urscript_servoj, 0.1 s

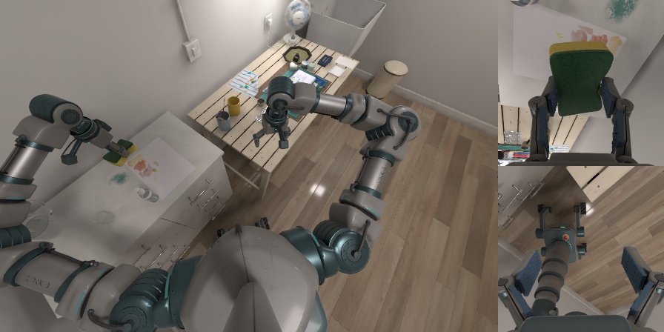R joints 115 47 -89 115 -70 98 -111, 415 -181 1062, 0 0 -100, 0 -100 0, 96. L joints 117 60 -96 95 96 -99 -2, 514 374 1065, 11 5 -99, 59 80 10, 51. Torso joints 308. Base. Head -14 64. Camera 93 -13 1590, 42 -11 -90, -25 -97 0
servoj([2.0114, 0.8255, -1.5620, 2.0100, -1.2263, 1.7132, -1.9308]) # right
rq_move(0) # right
servoj([2.0406, 1.0550, -1.6736, 1.6572, 1.6810, -1.7288, -0.0412]) # left
rq_move(120) # left
set_torso([0.308])
set_base([0.000, 0.000, 0.0000])
set_head([-0.2493, 1.1221])

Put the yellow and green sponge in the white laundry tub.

servoj([2.0548, 0.9889, -1.6602, 1.7232, 1.7623, -1.7658, 0.1432]) # left
rq_move(124) # left
set_base([0.000, 0.000, -0.0002])
